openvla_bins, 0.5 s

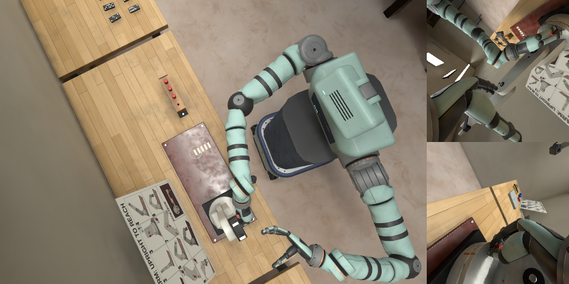R 97 278 1139, -30 30 91, 47 87 -13, 5, tips 13 30 104, 19 45 104, 4 51 106. L 168 317 895, -96 28 -4, 29 95 -13, 81, tips 13 11 103, 18 -89 104, 3 -89 105. Base. Camera 2055, 0 -14 -99

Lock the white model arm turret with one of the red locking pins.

128 127 123 128 128 128 0 128 128 128 128 128 128 128 127 127 128 128 128 128 128 128 255 128 128 128 128 128 128 128 128 128 128 128 128
